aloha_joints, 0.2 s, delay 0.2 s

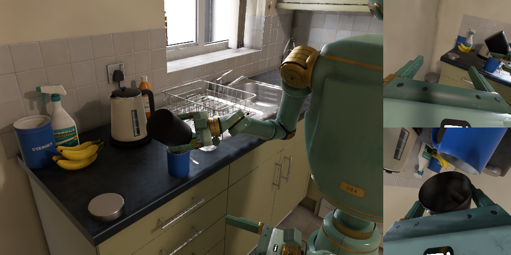R joints -25 14 24 140 -11 -62 24, 340 -506 158, 70 -69 -18, 46 63 -63, 95. L joints 65 14 -93 68 -139 -25 -144, 551 -125 121, 34 -94 0, -94 -34 0, 110. Torso joints 404. Camera 917 150 592, -64 -64 -43, -70 71 0
[1.140, 0.238, -1.616, 1.185, -2.425, -0.438, -2.505, 1.00, -0.430, 0.238, 0.421, 2.445, -0.185, -1.081, 0.414, 0.87, 0.404]

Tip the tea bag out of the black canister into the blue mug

[1.140, 0.239, -1.615, 1.186, -2.425, -0.437, -2.506, 1.00, -0.477, 0.110, 0.463, 2.398, -0.433, -0.758, 0.558, 0.78, 0.404]
